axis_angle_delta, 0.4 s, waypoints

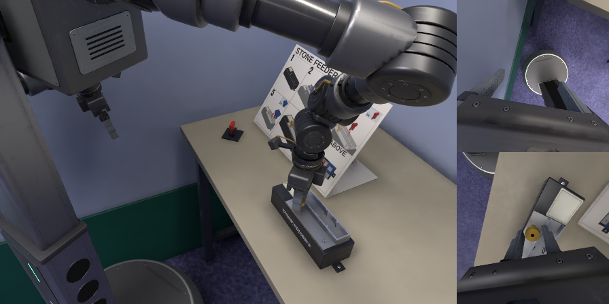R 291 -454 98, 0 0 -100, 99 17 0, 36. L 210 140 126, 18 -8 -98, -43 -90 0, 110. Base. Camera -291 -666 739, 62 46 -64, 59 -81 0

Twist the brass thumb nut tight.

right position: 0.0 0.0 0.0; rotation: 0.00 0.00 1.00 56.1
left position: 0.0 0.0 0.0
base: 0.0 0.0 0.0
